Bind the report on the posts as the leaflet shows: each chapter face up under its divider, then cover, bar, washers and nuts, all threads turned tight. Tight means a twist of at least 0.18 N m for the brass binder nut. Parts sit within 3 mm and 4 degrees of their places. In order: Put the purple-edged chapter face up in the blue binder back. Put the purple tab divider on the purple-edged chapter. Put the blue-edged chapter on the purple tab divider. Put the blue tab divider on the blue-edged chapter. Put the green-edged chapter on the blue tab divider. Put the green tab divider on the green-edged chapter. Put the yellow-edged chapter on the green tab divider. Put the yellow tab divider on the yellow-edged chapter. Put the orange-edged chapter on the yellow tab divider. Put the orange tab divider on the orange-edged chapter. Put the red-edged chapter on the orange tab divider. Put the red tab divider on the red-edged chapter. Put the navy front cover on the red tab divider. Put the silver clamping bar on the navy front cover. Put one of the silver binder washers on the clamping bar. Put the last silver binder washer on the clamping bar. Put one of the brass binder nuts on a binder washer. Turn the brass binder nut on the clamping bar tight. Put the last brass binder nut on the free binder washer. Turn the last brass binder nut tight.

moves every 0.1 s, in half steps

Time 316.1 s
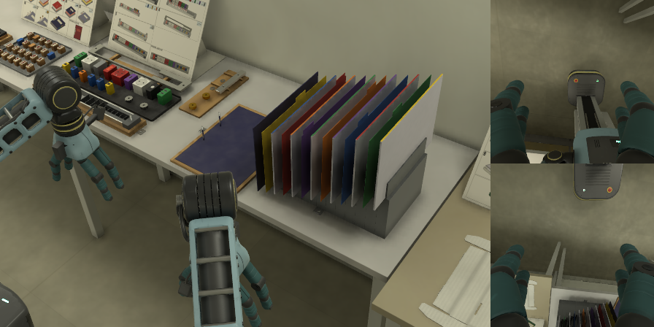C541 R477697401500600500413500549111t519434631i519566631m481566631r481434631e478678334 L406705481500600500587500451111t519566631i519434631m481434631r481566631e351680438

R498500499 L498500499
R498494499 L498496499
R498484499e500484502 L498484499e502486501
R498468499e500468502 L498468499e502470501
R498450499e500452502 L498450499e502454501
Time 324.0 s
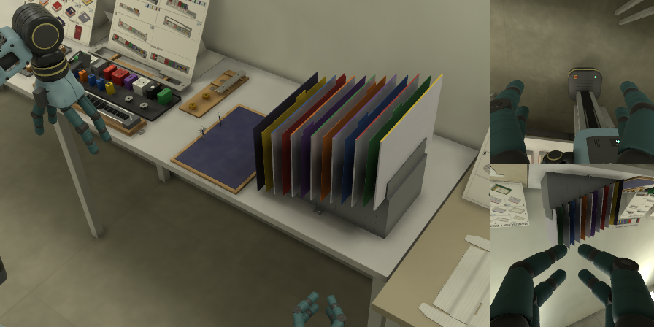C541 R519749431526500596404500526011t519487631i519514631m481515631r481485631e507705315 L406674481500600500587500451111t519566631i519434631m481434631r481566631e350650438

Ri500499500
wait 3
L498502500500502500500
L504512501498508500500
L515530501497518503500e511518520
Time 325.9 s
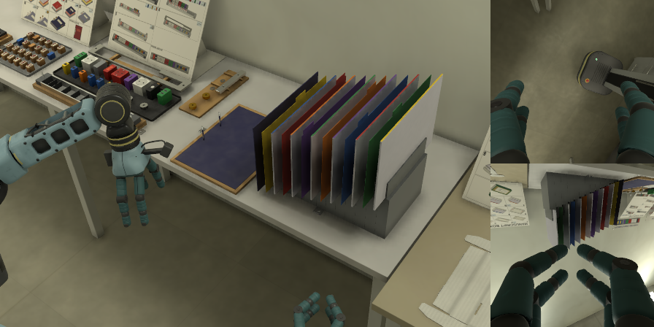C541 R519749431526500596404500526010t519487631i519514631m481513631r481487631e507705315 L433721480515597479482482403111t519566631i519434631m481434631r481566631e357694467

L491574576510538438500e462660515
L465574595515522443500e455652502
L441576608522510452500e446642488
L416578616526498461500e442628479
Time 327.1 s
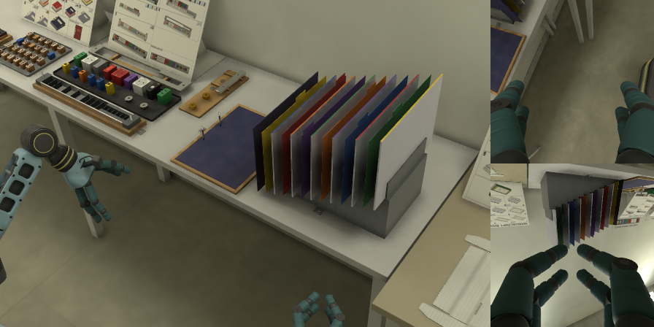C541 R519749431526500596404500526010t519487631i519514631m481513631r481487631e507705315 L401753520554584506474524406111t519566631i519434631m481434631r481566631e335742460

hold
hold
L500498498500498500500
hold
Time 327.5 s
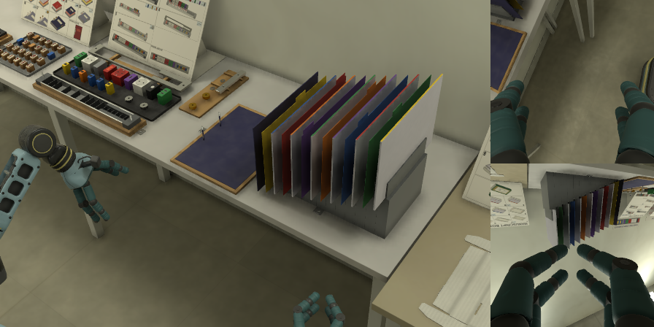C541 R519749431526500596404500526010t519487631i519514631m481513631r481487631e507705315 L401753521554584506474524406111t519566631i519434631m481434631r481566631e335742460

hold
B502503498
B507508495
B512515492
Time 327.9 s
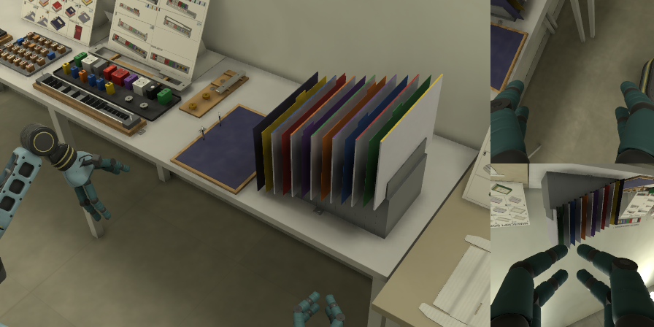C541 R519749431527500596404500527010t519487631i519514631m481513631r481487631e506705316 L401753522554584506474524407111t519566631i519434631m481434631r481566631e335743461

B517522488
B522528484
B528533481
B532539478
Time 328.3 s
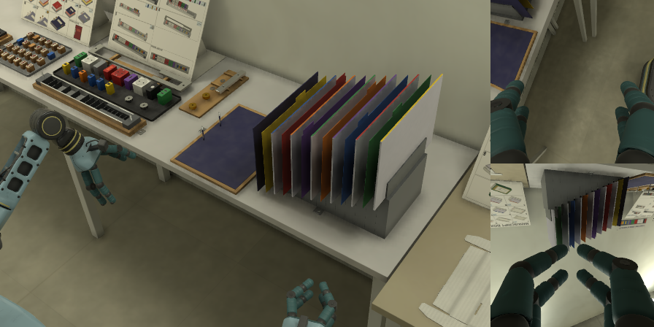C541 R516749440532500595405500532010t519487631i519514631m481513631r481487631e499705324 L403753537554584504469524408111t519566631i519434631m481434631r481566631e334742477

B536544476
B539547473
B542550471
B544553469
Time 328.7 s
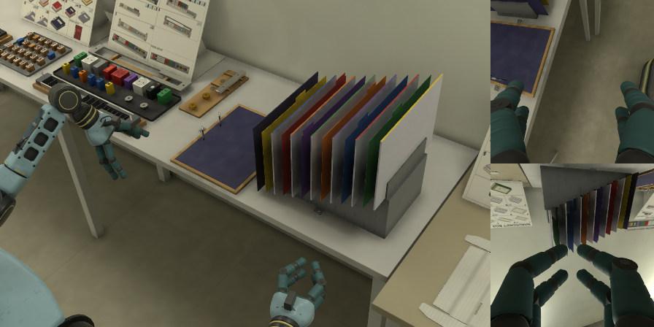C541 R514749454539500592408500539010t519487631i519514631m481513631r481487631e487705339 L409753559554584499462524411111t519566631i519434631m481434631r481566631e335743504

B546555469
B547556468
B548557468
B547557468
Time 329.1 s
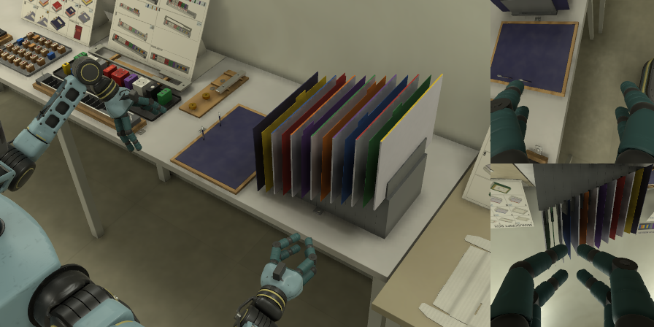C541 R512749470548500588412500548010t519487631i519514631m481513631r481487631e475705358 L417753585554584494454524415111t519566631i519434631m481434631r481566631e338743536

B546555468
B544553469
B542551471
B539547473
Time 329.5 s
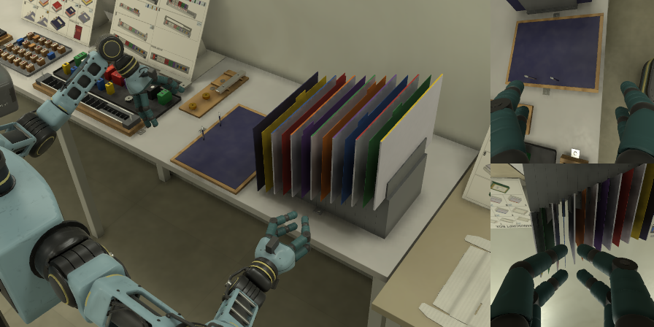C541 R511749486555500583417500555010t519487631i519514631m481513631r481487631e465705377 L427753608553584489446524419111t519566631i519434631m481434631r481566631e344743567

B536543475
B532539478
B527534481
B523528485
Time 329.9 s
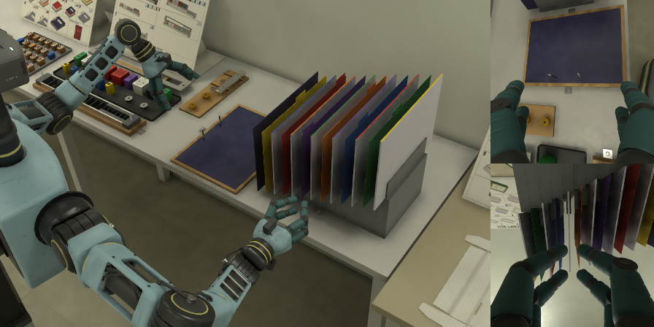C541 R512749497560500580420500560010t519487631i519514631m481513631r481487631e458705392 L435754624553584486441523422111t519566631i519434631m481434631r481566631e351743589

B518521488
B512515491
B506508495
hold
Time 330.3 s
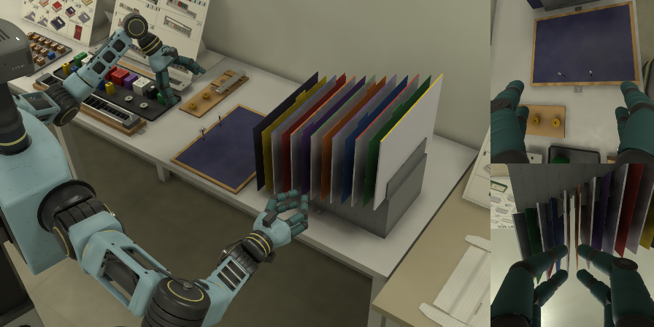C541 R512749500562500578422500562010t519487631i519514631m481513631r481487631e456705398 L439754629552584485440523424111t519566631i519434631m481434631r481566631e354743598

hold
hold
hold
hold
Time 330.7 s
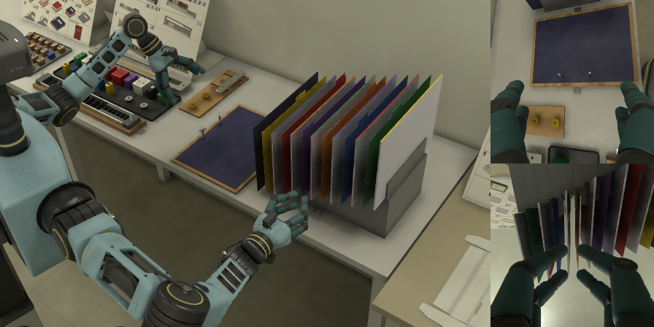C541 R513749500562500578422500562010t519487631i519514631m481513631r481487631e456705398 L439753629552584485440524424111t519566631i519434631m481434631r481566631e354743598

hold
hold
hold
R519496518 L507524504
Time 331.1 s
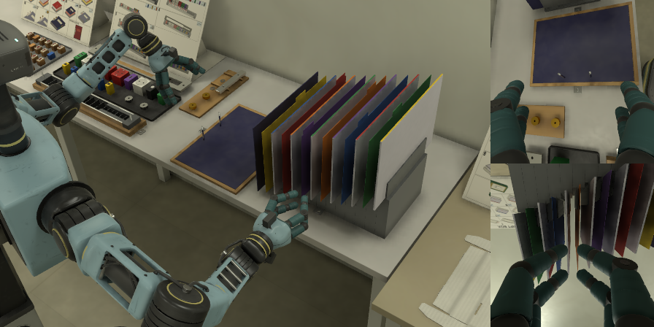C541 R513749500562500578422500562010t519487631i519514631m481513631r481487631e456705398 L439753629552584485440524424111t519566631i519434631m481434631r481566631e354743598

R540494538 L517552510
R561492558 L526580514
R571490566 L530590515
R567488564 L528588516
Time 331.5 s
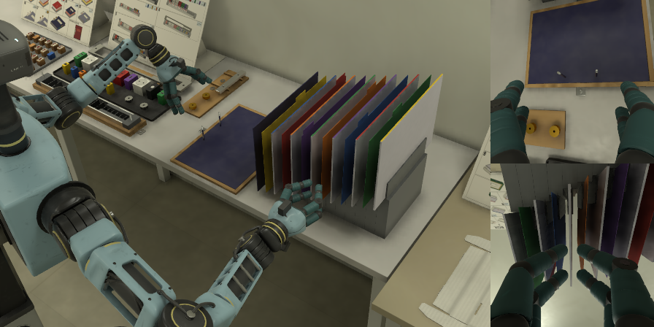C541 R523748509562500578422500562010t519487631i519514631m481513631r481487631e456721400 L443766631552584484440523424111t519566631i519434631m481434631r481566631e356744597

R555488557 L524576513501500498500
R534492539 L514550509
hold
L500508500502500500500
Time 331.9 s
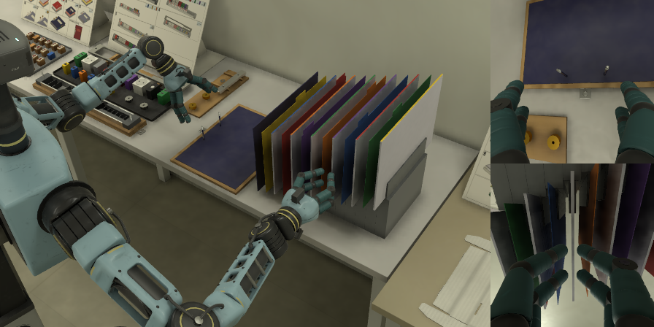C541 R529747515562500579421500562010t519487631i519514631m481513631r481487631e457732406 L446774633553584485440524424111t519566631i519434631m481434631r481566631e358745595

L498500499
R498498499
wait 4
L498498499
L496496499
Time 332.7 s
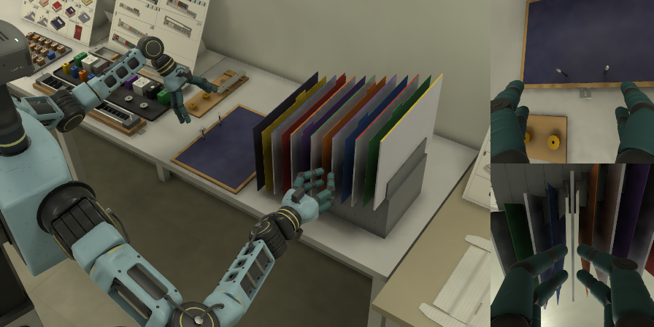C541 R529747515562500578422500562010t519487631i519514631m481513631r481487631e458732406 L446774633553584485440524424111t519566631i519434631m481434631r481566631e358745595

hold
hold
hold
R504498509 L498500499
R513498520
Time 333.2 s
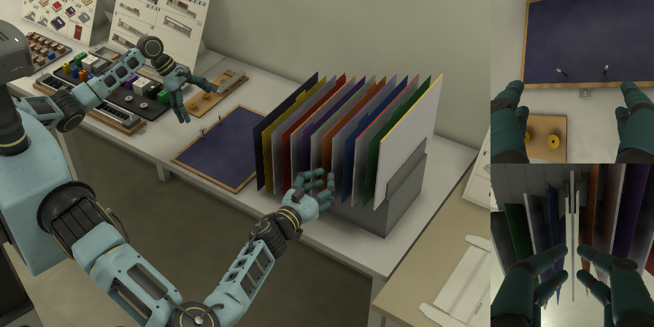C541 R529747515562500578422500562010t519487631i519514631m481513631r481487631e458732406 L445773633553584485440524424111t519566631i519434631m481434631r481566631e358745595

R519498528
R521500530
R521498528
R519498526
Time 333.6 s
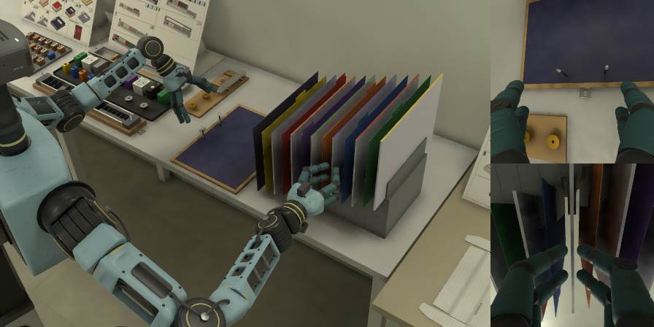C541 R533747520562500579421500562010t519487631i519514631m481513631r481487631e460735411 L446774633553584485440524424111t519566631i519434631m481434631r481566631e358746595

R512498518 L498498499
hold
hold
Rt500506500i500494500m500494500r500506500
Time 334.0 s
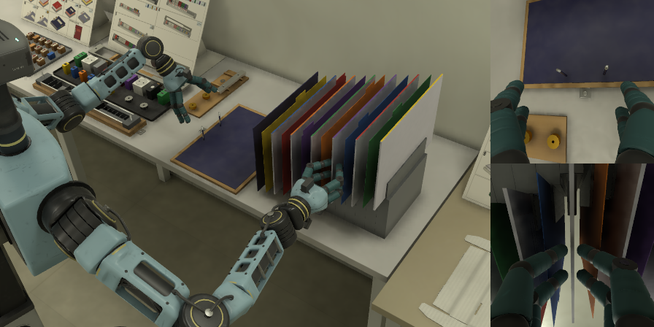C541 R534747522562500579421500562010t519487631i519513631m481513631r481487631e461736414 L446774633553584485440524424111t519566631i519434631m481434631r481566631e358746595

hold
Rt500506500i500494500m500494500r500506500
Ri500494500m500494500r500506500
Rt500510495i500485492m500484492r500515492
Rt500520488i500471481m500471481r500529481
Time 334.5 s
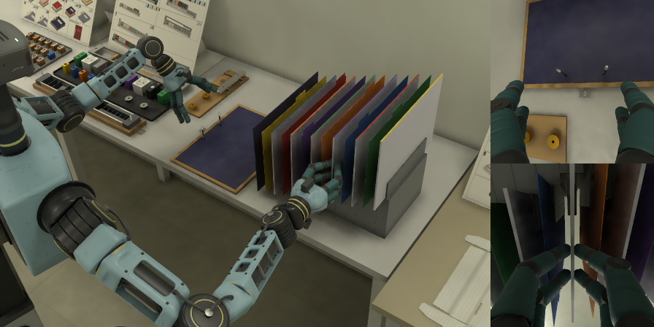C541 R534747522562500578422500562000t519493631i519508632m481508632r481493632e461736414 L446774633553584485440524424111t519566631i519434631m481434631r481566631e358746595

R498494500t500527481i500462469m500462469r500538469
R498474500
R498448499501500498500t500525483i500464471r500536471
R498418499507500494500t500525484
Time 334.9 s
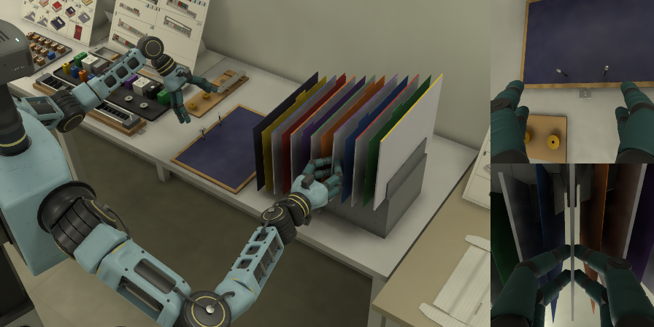C541 R535743523562500578422500562000t519494630i519507631m481507631r481493631e462734413 L446774633553584485440524424111t519566631i519434631m481434631r481566631e358746595

R498396499514500489500i500464472
R496374499523500482500
R498362499526500480500
R498352500527500477500e507500511
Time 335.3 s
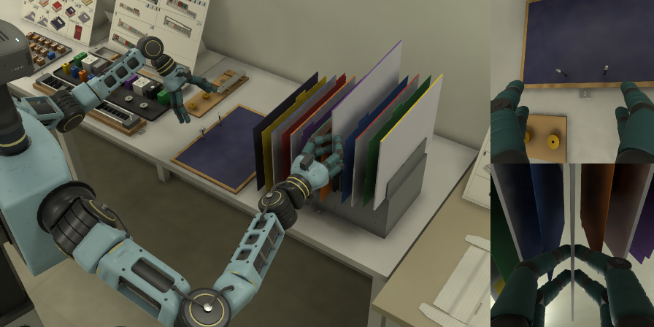C541 R535723522561487578422500562000t519494630i519507631m481507631r481493631e463730412 L446774633553584485440524424111t519566631i519434631m481434631r481566631e358746595

R498350500529500477500e510502518
R496348501529500477500e514504525
R489356505530500481500
R463388525533496490500
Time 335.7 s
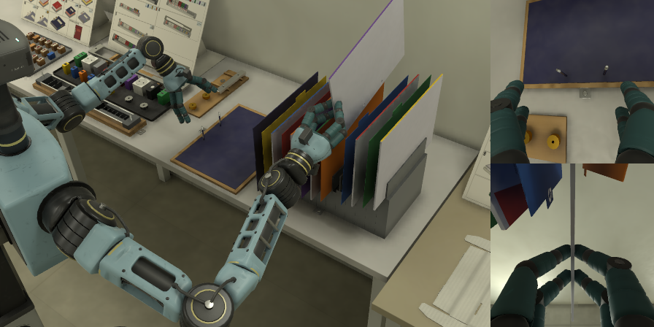C541 R534699523559468574422499562000t519494630i519507631m481507631r481494631e465729415 L446774633553584485440524424111t519566631i519434631m481434631r481566631e358746595

R433430547536492504500
R407480567535486516500
R393516577531484526500
R385540580528482530500e493564559
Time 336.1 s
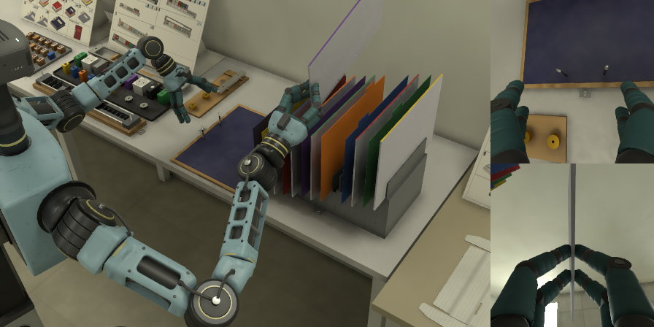C541 R520696533558461572419481555000t519494630i519507631m481507631r481494631e466734421 L446774633553584485440524424111t519566631i519434631m481434631r481566631e358746595

R383550581528482532500e487570567
R383552581528482532500
R384552583526482533500t500524485
R384552583526482533500
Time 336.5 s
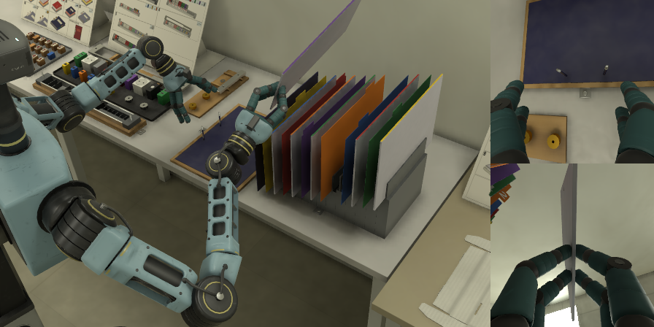C541 R502705547558461571420458543000t519494630i519507631m481507631r481494631e464746432 L446774633552584485440524424111t519566631i519434631m481434631r481566631e358746595

R383552581526482533500
R385552580528482532500e441576590
R385552580528480532500
R385552580526480531500t500522486i500463471m500462469
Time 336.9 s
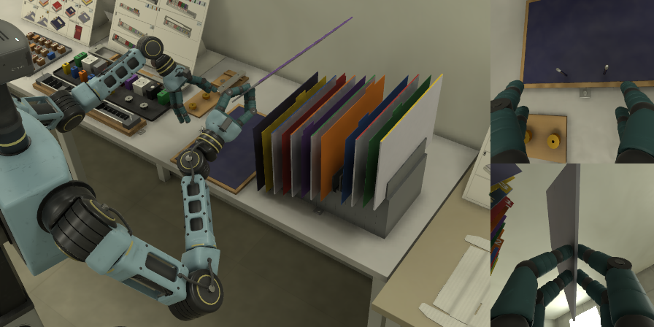C541 R484714561559462571427437527000t519495629i519508631m481508632r481495630e455759447 L445774633553584485440524424111t519566631i519434631m481434631r481566631e358746595

R385552580526480531500
R385556578526482533500e418544579
R388562576527482535500t500521488i500462470m500461468r500534474e418534573
R399576567527480535500e427526556
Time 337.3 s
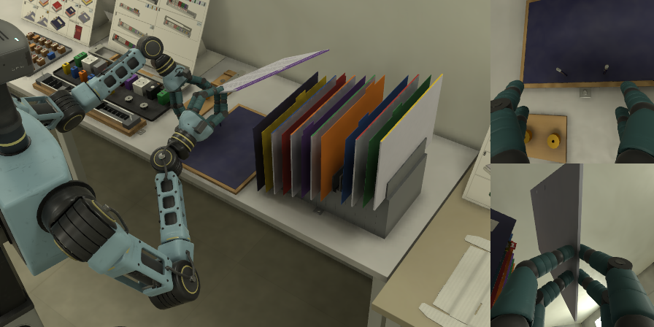C541 R466724574559463572439421510000t519496628i519509632m481509632r481495629e441767460 L445774633553584485440524424111t519566631i519434631m481434631r481566631e358746595

R410592556529480534500e436520542
R429610539529480536500e452514522
R444626523529480534500t500520489i500461469m500460467r500533475e468508512
R462636511527480535500e482506502
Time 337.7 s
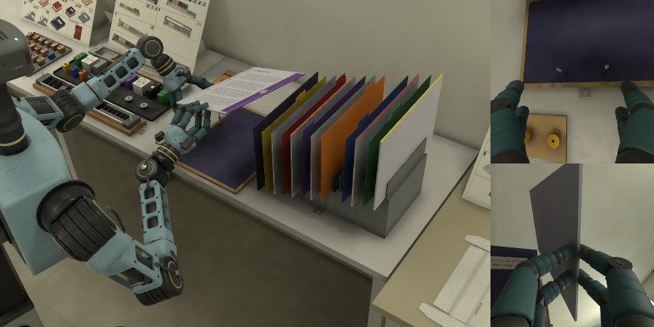C541 R454742581559464572456411491000t519496629i519509632m481509632r481495629e432770465 L445774633553584485440524424111t519566631i519434631m481434631r481566631e358746595

R472640503526480533500e490502502
R481628498521484530500e494500508
R487612497518486525500
R493592497514490517500
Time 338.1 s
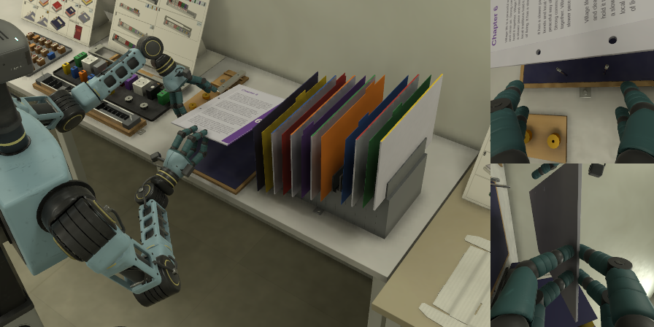C541 R451763581558465573473407477000t519496629i519509632m481509632r481495629e430770466 L445774633553584485440524424111t519566631i519434631m481434631r481566631e358745595

R497574497511492514500
R499548496
Rt500519490i500461468m500460466r500532476
hold
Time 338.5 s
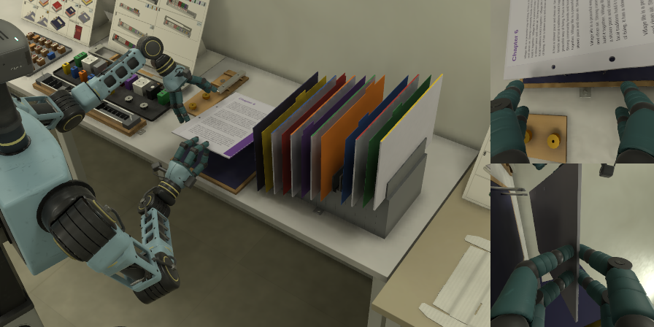C541 R451771581558465574478406473000t519495629i519509631m481509632r481495629e430770468 L445774633553584485440524424111t519566631i519434631m481434631r481566631e358745595

hold
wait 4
R501498496i500460467m500460465r500532477
R503498495
hold
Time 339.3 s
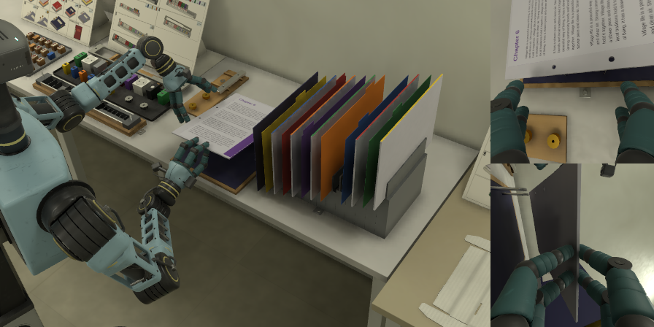C541 R451772581558465574478406473000t519495629i519509631m481509632r481495629e430770468 L445774633553584485440524424111t519566631i519434631m481434631r481566631e358745595

hold
hold
hold
R500510498506502499500t500518491m500459464
R498522499507502496500
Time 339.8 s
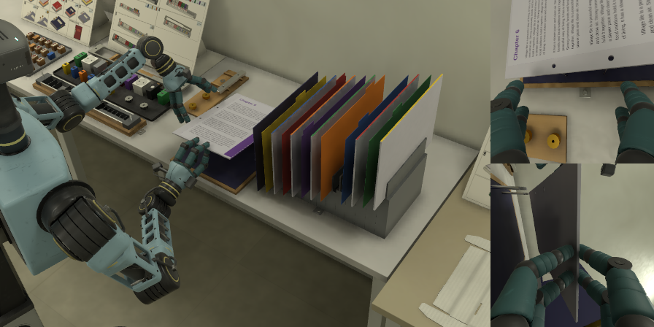C541 R451772581558465573478406473000t519495629i519509631m481509632r481495629e430770468 L445774633553584485440524424111t519566631i519434631m481434631r481566631e358745595

R498524499
R500518498
R500512498i500460466m500459463r500531478
R499510496502500500500
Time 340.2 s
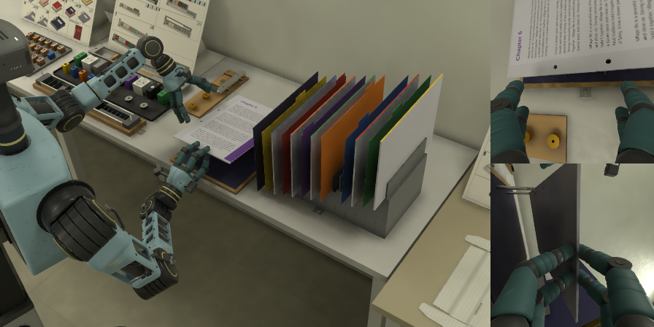C541 R451776581558463572477407471000t519495629i519509631m481509632r481495629e429769470 L445774633553584485440524424111t519566631i519434631m481434631r481566631e358745595

R499512496
R499516496
R501518498
R501518498500500500500
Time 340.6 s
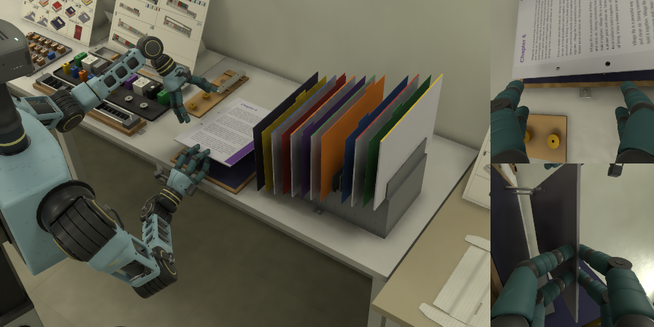C541 R451779581558463572477407471000t519495629i519509631m481509632r481495629e428769471 L445774633553584485440524424111t519566631i519434631m481434631r481566631e358745595

R500512498493500506500
R500508498486500511500
R500506498477500518500
R499506496474500520500
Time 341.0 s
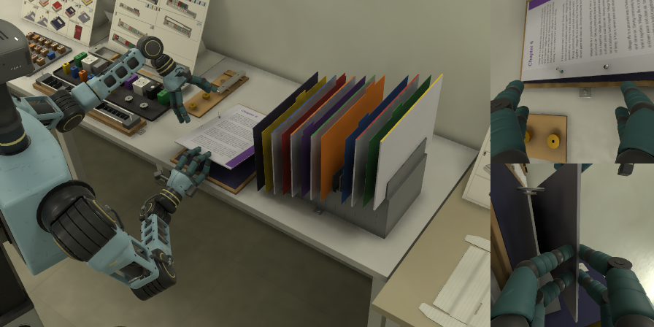C541 R451781582560471574482404477000t519495629i519509631m481508632r481495629e428770469 L445774633553584485440524424111t519566631i519434631m481434631r481566631e358745595

R499506496473500523500
R499504496474500520500t500517492i500459464m500459462
R499502496481500515500
hold
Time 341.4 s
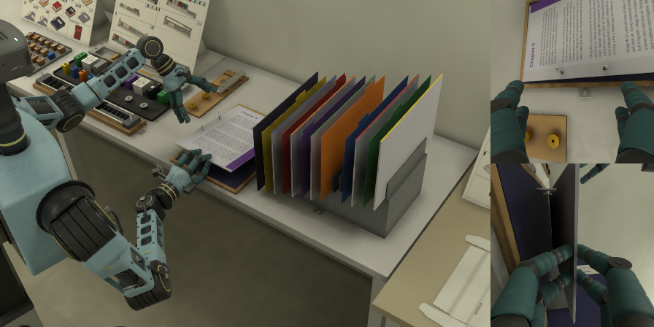C541 R451783581563490577494400492000t519494630i519508631m481507631r481494630e425772464 L445774633553584485440524424111t519566631i519434631m481434631r481566631e358745595

Rt500519490i500461465
hold
hold
R500498498490500509500t500515492i500468476m500467474r500526484
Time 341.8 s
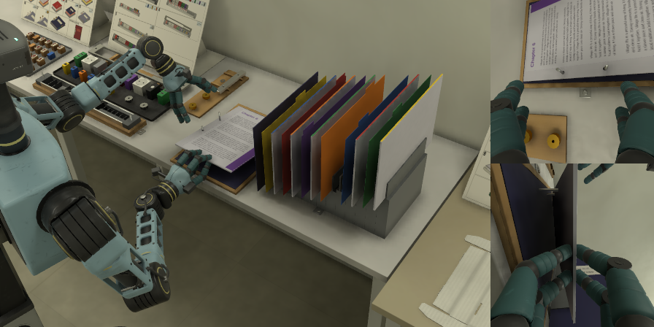C541 R451783581563492578495400494000t519494630i519507631m481507631r481494630e425772464 L445774633553584485440524424111t519566631i519434631m481434631r481566631e358745595

R501498498478500520500t500505498i500488494m500487493r500509496
R501500498467500526500t500499500i500501500m500501500r500499500
R501504498466500529500t500497500i500503500m500503500r500497500
R500510500464500529500t500496500i500504500m500504500r500496500
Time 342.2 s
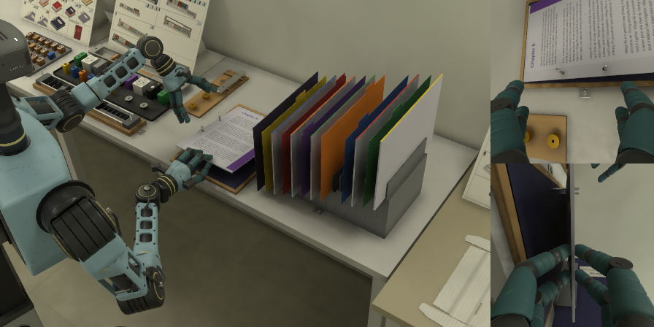C541 R452784581562512577508401509001t519492631i519509631m481510632r481491631e421773462 L445774633553584485440524424111t519566631i519434631m481434631r481566631e358745595

R500514502464500529500
R500516502464500529500
R498516499465500527500
R481514482476498520500r500500499
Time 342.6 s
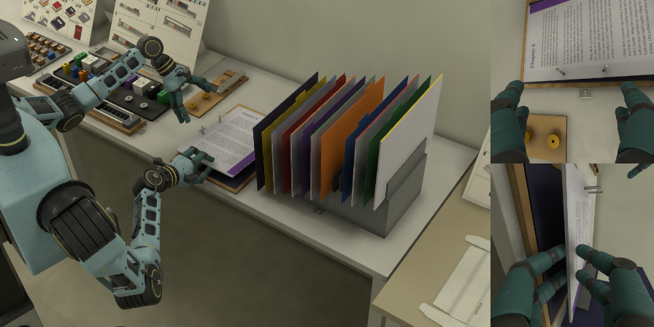C541 R452787582559537572523407528007t519488631i519512631m481512631r481488631e421773465 L445774633553584485440524424111t519566631i519434631m481434631r481566631e358745595

R470508462486498510500i500499499m500498499
R486496442488496491500i500499500r500501500
R518478430485494471500t500503499i500494498m500493497r500506498
R558464423478490452500t500505498i500491497m500491496r500509497e561498436
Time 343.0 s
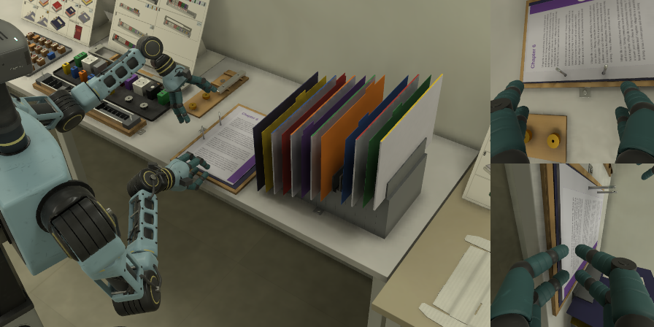C541 R450787574558542570522410537005t519489630i519511630m481510630r481489630e421774460 L445774633553584485440524424111t519566631i519434631m481434631r481566631e358745595

R584454421474486440500t500505498i500491496m500491496r500509496
R600450419470484435500t500498501i500504501m500504502r500496502
R606446420467484432500
R610444419467484430500m500505502
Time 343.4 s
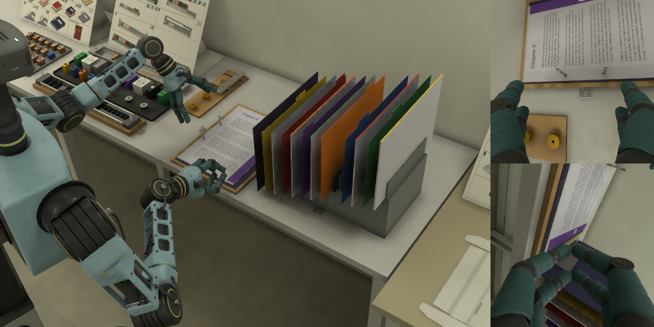C541 R464780562564533569488415552002t519490630i519509630m481509630r481491630e434771448 L445774633553584485440524424111t519566631i519434631m481434631r481566631e358746595

R611444421467484430500r500498501e593444416
R613444420469484429500i500501501e589434413
R613444420469484429500e582424413
R613444420469484429500
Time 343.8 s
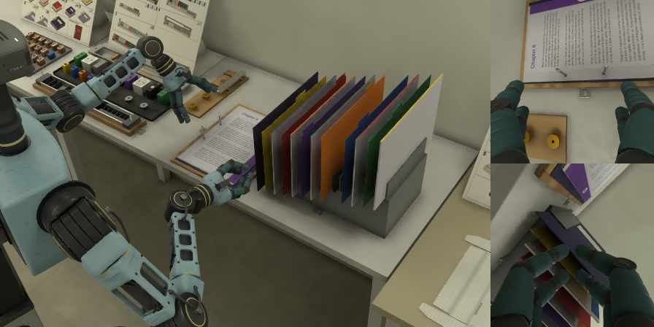C541 R482771549568520571453438563006t519489631i519511631m481511631r481489631e449761433 L445774633553584485440524424111t519566631i519434631m481434631r481566631e358746595

R611444421467484430500
R611444421467484430500
R609446423467484432500
R600450429471484439500
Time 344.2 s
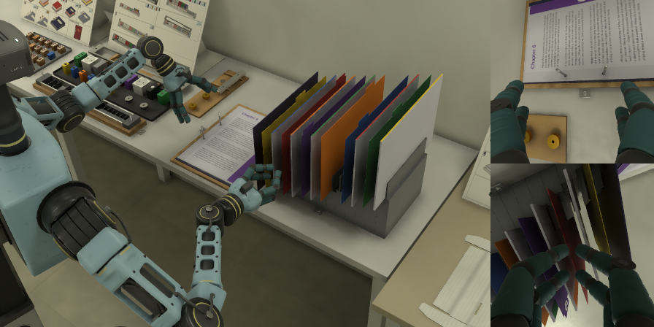C541 R500761536566507575429474565006t519489631i519511631m481511631r481489631e457747419 L445774633553584485440524424111t519566631i519434631m481434631r481566631e358746595

R584458439475488448500
R554472459484492465500
hold
R508494492
